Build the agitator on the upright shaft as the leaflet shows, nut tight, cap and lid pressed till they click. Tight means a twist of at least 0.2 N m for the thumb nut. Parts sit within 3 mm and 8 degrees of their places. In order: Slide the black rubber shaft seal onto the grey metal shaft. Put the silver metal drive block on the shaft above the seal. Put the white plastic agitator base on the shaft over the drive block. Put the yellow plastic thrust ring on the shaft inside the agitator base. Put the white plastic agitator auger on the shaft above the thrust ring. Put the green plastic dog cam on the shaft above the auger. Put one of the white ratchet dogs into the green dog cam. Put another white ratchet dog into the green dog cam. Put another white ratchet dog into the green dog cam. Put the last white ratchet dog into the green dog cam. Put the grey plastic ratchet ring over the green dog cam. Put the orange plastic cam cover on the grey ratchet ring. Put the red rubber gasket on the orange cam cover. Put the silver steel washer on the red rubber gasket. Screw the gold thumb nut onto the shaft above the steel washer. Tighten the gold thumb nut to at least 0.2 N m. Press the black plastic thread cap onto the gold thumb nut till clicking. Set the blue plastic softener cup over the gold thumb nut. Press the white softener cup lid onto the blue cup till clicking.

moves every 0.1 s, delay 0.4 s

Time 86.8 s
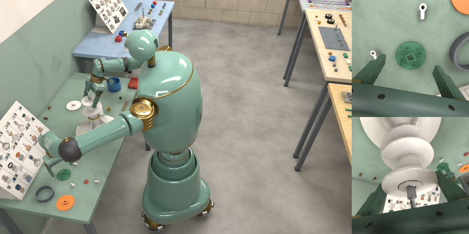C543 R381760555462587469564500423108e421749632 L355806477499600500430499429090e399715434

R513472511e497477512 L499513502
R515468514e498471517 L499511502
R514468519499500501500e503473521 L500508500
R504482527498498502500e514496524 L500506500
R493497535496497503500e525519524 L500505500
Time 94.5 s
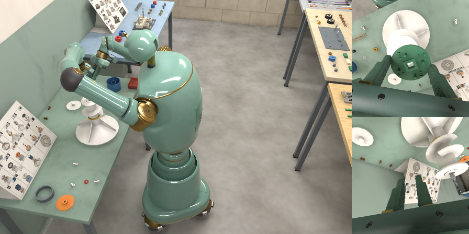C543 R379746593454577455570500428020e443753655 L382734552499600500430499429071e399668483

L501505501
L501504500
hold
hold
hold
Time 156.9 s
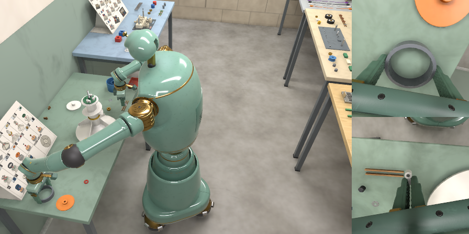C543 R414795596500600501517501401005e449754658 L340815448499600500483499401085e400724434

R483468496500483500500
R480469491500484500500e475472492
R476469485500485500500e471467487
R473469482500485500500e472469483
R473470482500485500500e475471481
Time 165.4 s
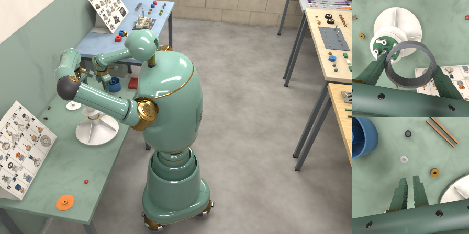C543 R388795624501600500561500421012e450743664 L380735546499600499459499409085e398670479

R500513500 L500518499
R500510499500500501500 L500515499
R500507499 L501511499
R500505500 L501509499
R501503500 L500507499
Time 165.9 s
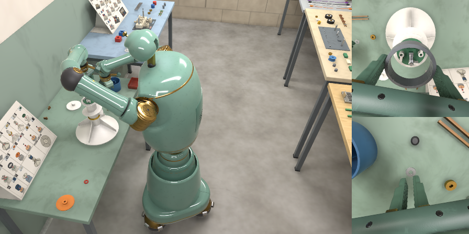C543 R388807628501600501557501418012e452747663 L383741557499600499459499409085e397672487

L500505500
L501503500
hold
hold
L500499500
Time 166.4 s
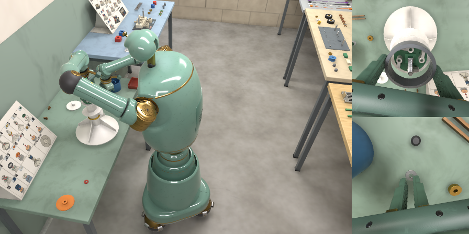C543 R388811628500600501557501418012e452749662 L383747557499600500459499409085e395675488

hold
L500500500
L500501499
L500503499
L501504500
L501504500
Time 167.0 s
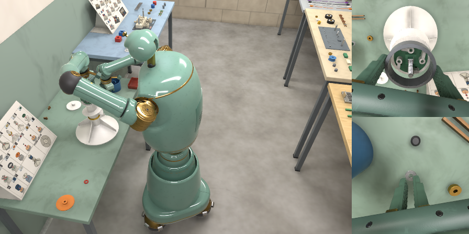C543 R388811628500600501557501418012e452749663 L383748557499600500459499409085e394676488

L501505500
L501505500
L501504500
L500503500
L500502500
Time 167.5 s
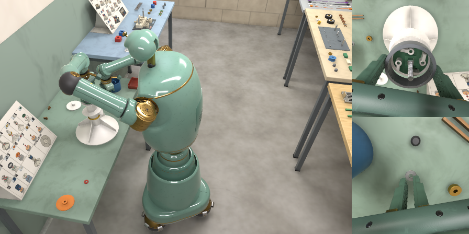C543 R388811628500600501557501418012e452749663 L383751557499600500459499409085e394677488

L500502500
L500503500
L500503499
L500502499
hold
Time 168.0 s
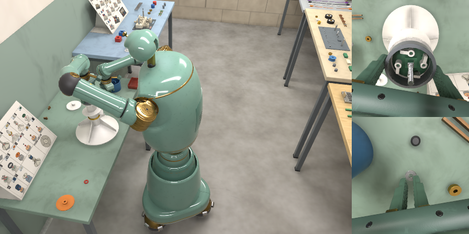C543 R388811628500600501557501418012e452749663 L382752557499600500459499409085e393678488

L501502500
hold
hold
L500500499
hold
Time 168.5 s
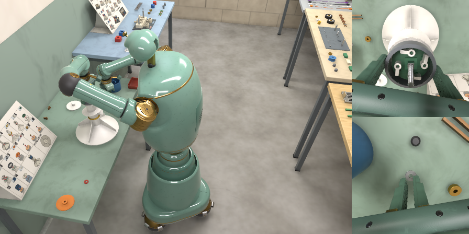C543 R388811628500600501557501418012e452749663 L382753557500600500459499409085e393678488

hold
L501500500
hold
L502500499
hold
L501500499
hold
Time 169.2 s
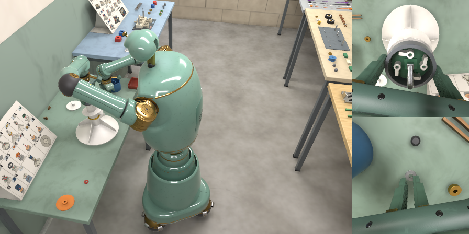C543 R388811628500600501557501418012e452749663 L382754557499600500459499409085e393679488

hold
L501500500500500500514
hold
L500500499
hold
hold
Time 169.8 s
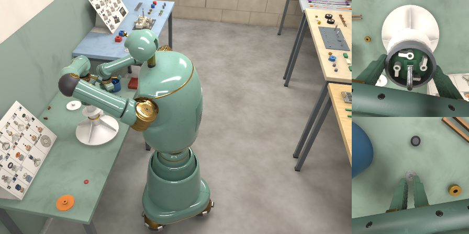C543 R388811628500600501557501418012e452749663 L383754557499600500459500409096e393678488

hold
L501495500
L501488500
L500479500
L501470500
L500467495
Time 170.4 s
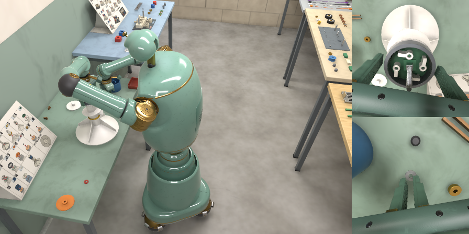C543 R388811628500600501557501418012e452749663 L383754556499600500459500409099e393678488

L497469486
L495477474
R500499499 L494489463
L493500458
L494508458
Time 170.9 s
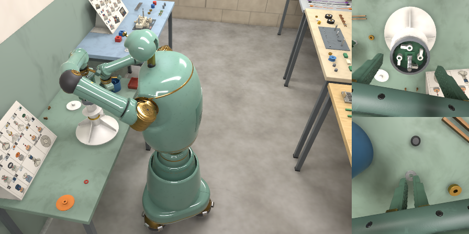C543 R388811628500600501557501418012e452749663 L382740555499600500459500409099e397671484

L495514459
L496519460
L496522460e504512467
L496522461499500500500
L496522461
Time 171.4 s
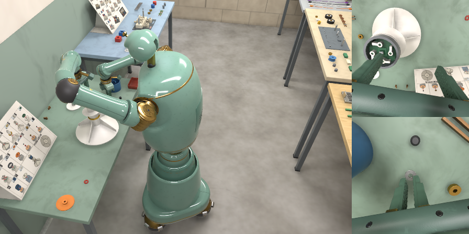C543 R388811628500600501557501418012e452749662 L379738535499600501459500409099e398673463

L496523461
L496522461
L496522461
L496522461
L498521462
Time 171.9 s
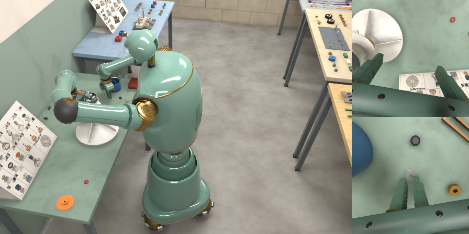C543 R388811628500600501557501418012e452749663 L377749515499600500458500409099e400680448

L498521463
L496520462
L496521461
L496521461e518525477
L495522462
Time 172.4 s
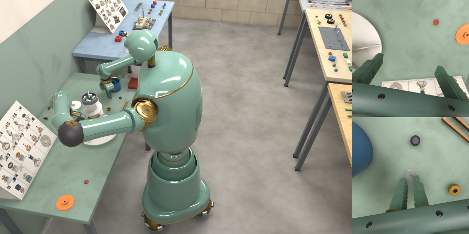C543 R388811628500600501557501418012e452749663 L375762493499600500458500409099e407691430

L494523463
L494523464
L495524465
L496526465
L496526465
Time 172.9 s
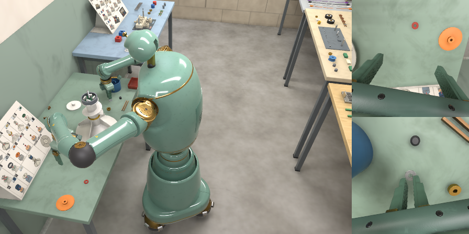C543 R388811628500600501557501418012e452749663 L372775470499600500458500409099e419706416

L496526465
L497525466
L498523470
L498521477
L498519486
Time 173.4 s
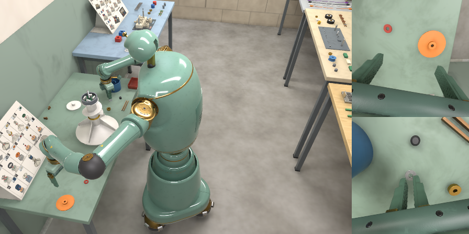C543 R388811628500600501557501418012e452749663 L369790450499600500458500409099e426713411

L499517495
L500515499
L500512500
L501508500
L501506500
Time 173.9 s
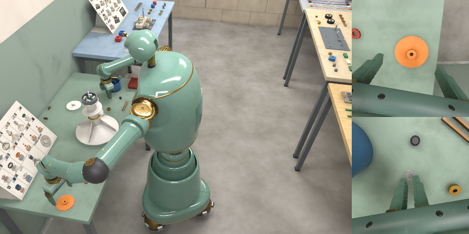C543 R388811628500600501557501418012e452749663 L368802438499600500458499409099e426716411

L501504500
L500502500
hold
hold
L501499500
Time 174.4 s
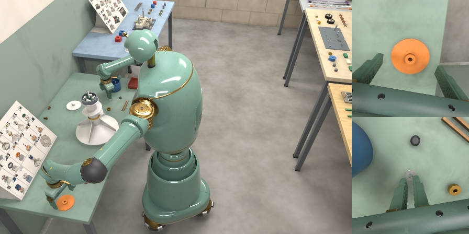C543 R388811628500600501557501418012e452749663 L368807437499600500459499409099e425717412

R501500500500500500521 L501500500500500500495
R501501500 L500501500
R501503501 L499503500500500500495
R501504501 L500504500500500500495
R501504500 L500505500
R501504500 L499506500500500500495
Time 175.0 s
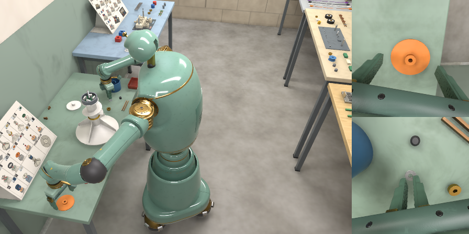C543 R388811628500600501557501418012e452749663 L368808437499600499458499409094e425717412

R501505500 L499506500500500500495
R501504500 L500506500500500500495
R501503500 L500506500500500500495
R501503500 L500506501500500500495
R500504500 L500504501500500500495
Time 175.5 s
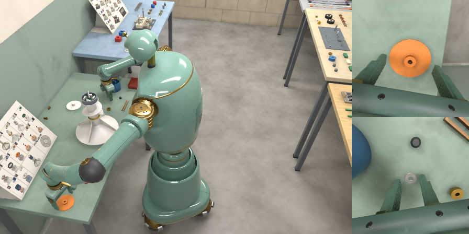C543 R389814628500600501557501418033e453751662 L367812437499600499459499409084e423718413

R500503500 L500503500500500500495e502505500
R501502500 L500502500500500501495
R501501500 L501502500500500501495
R500501500 L500501501500500500495
L500500500500500500495
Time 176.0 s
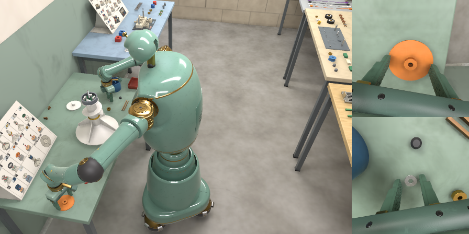C543 R389816628500600501557501418033e453751662 L367814438499600499458499409072e421719414

L500500500500500500495
R501500500 L501500500500500500495
L501500500500500500495
L501500500500500500495
L500500500500500500495
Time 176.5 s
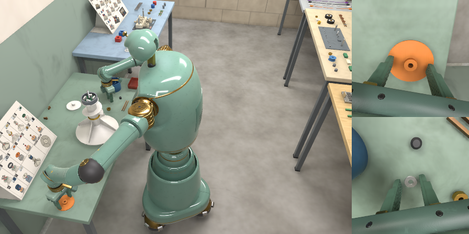C543 R389816628500600501557501418033e453751661 L367815438499600499459499409059e422720414

L501500500500500500495
L501500500500500500495
L501500500500500500495
L500500500500500500495
L500500500500500500494
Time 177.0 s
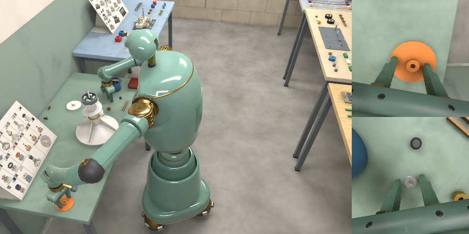C543 R389816628500600501557501418033e453751661 L367815438499600500459499409047e422721414

hold
L500499499
R500500500
R500501500 L500499498
L499499497
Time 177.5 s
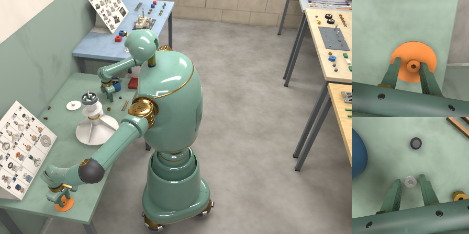C543 R389816628500600501557501418033e453751661 L367815438499600500459499409036e422721414

hold
L499500498
hold
hold
hold
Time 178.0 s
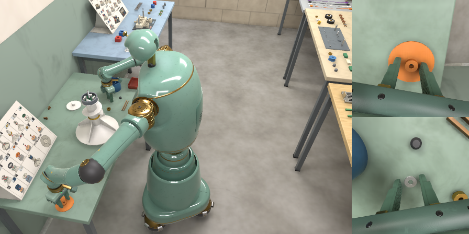C543 R389816628500600501557501418033e453751661 L367815437499600500459499409036e422720414

R500501500500500500495 L501499500500500500495
R500500500
R500500500500500500495 L500500500500500500495
L500500500500500500495
R500500500500500500495
L500499500500500500495
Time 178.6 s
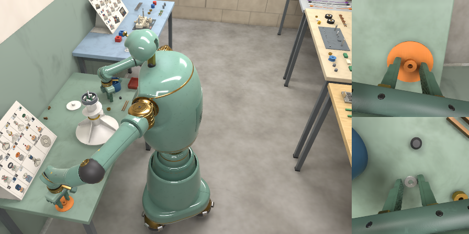C543 R389816628500600501557501418028e453751661 L367815436499600500459499409031e422721414

L500499500500500500495
hold
R501500500500500500495 L500500500500500500495
hold
R500500500500500500504 L501499500500500500495
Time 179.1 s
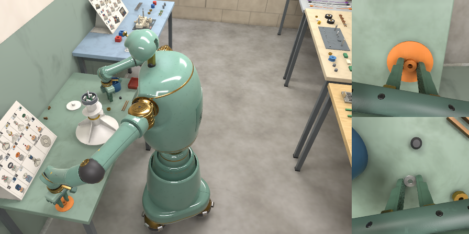C543 R389816628500600501557501418022e453751661 L367815436499600500459499409024e422721414

L501499500500500500504
hold
hold
L500500501
hold
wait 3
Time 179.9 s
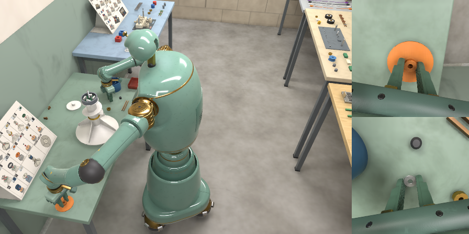C543 R389816628500600501557501418022e453751661 L367815436499600500459499409023e422721414

hold
hold
R500501500
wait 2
L500491500
L500482500
L500473501
L501467503
L503466514
L505468526
L505470532
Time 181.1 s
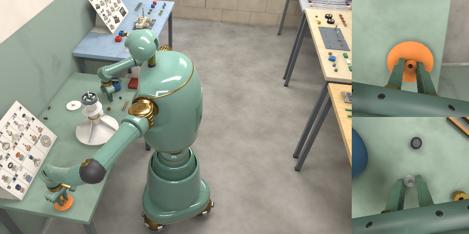C543 R389816628500600501557501418022e453751661 L367811436499600500458499409023e423719413

L505470534
L505471535
L505471535
L505471535e486487508
L505471535
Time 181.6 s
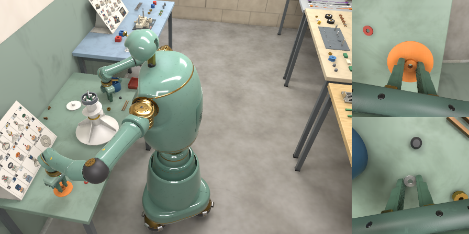C543 R389816628500600501557501418022e453751661 L368794446499600500459499409023e427716411

L505470535
L505470534
L505471534
L505471534
L505471534
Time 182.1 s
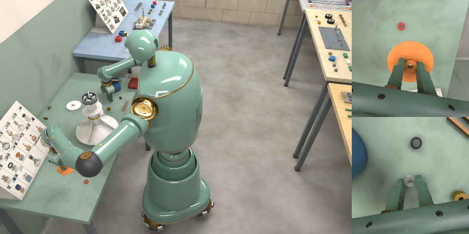C543 R389816628500600501557501418022e453752661 L371778465499600499459499409023e421710414

L505472534
L504475536
L503477539
L503480540e482478531
L504482541e484477533
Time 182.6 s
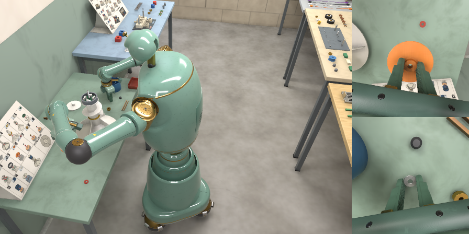C543 R389816628500600501557501418022e453751661 L374760486499600499459499409023e409699425

L504481541
L504480541
L504480540
L504479540
L505479540
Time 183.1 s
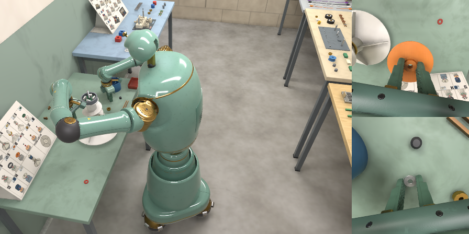C543 R389816628500600501557501418022e453751661 L376748508499600499459499409023e400687442

L505482540
L506487541
L508493541
L507497536
L506499529
